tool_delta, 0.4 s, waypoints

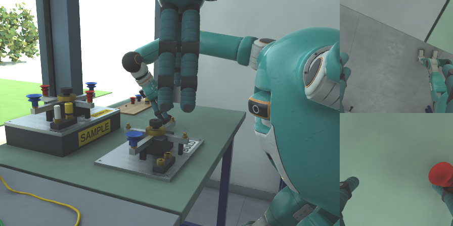R 8 284 1042, 56 80 19, -8 28 -96, 116, tips 0 -63 146, 12 81 143, -12 60 147. L 12 61 360, 0 100 0, 4 0 100, 126, tips 0 75 145, 12 -74 147, -12 -74 147. Base. Camera 1150, 1 26 96, 100 -3 0

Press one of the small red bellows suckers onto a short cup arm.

R500505501498499499480t500508499i500492504m500482500 L500500501 B500500500
